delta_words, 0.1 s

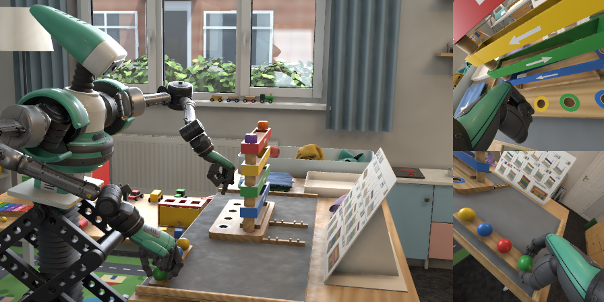R -148 515 1185, -1 98 21, 100 0 2, 30, tips 15 23 124, 24 68 125, 6 68 125, -10 42 56, -22 42 51. L -7 456 1700, -2 100 -9, -96 -5 -28, 0, tips 21 -44 81, 17 -48 125, 6 -44 75, -10 -40 66, -22 -39 60. Base. Camera 549, 0 19 98, 100 -1 0

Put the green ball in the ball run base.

R right 0 close 15t501508498i499495499m500496499r500500500l500500500 L right 2 up 8 away 36 tipnear 3 cw 6t501499500i499500500m500500500r500500500l500500500 B500500500
